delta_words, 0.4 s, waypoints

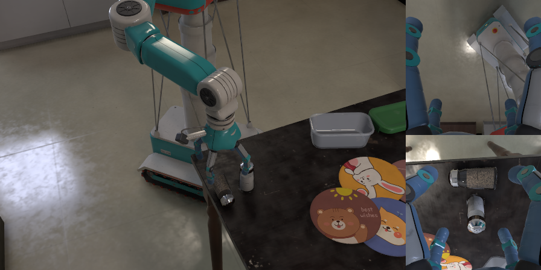R 2 746 700, 0 100 0, 46 0 89, 100, tips 0 -56 123, 56 0 123, 0 57 123, -56 0 124. L 280 569 1269, 0 100 0, -44 0 -90, 126, tips 0 73 123, 73 0 123, 0 -73 123, -73 0 123. Camera 1611, -4 68 73, 100 6 0

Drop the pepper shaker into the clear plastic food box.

R left 1 down 20 away 4 open 1t500500500i500500500m500500500r500500500 L away 1 tipaway 0
